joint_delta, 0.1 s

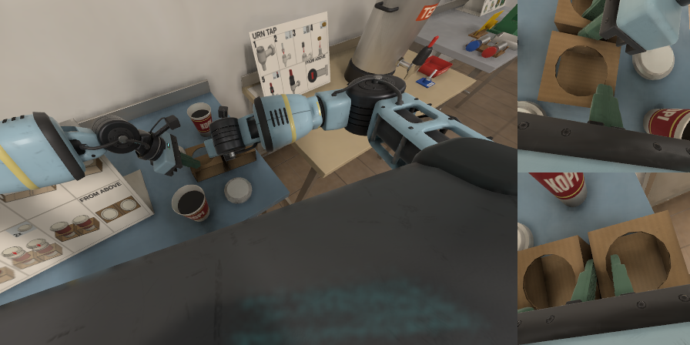R joints 100 21 -98 101 -138 75 87, 549 -38 54, 55 4 -83, 5 -100 -1, 22. L joints 113 35 -110 98 -74 42 -35, 502 63 78, 3 -53 -85, -100 -4 -1, 0. Torso joints 445. Base. Head -19 59. Camera 155 -23 522, 49 -17 -86, -33 -94 0

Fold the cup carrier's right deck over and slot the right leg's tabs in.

R505504504513505512503509 L495495496496499500500500 B500500500 E500500
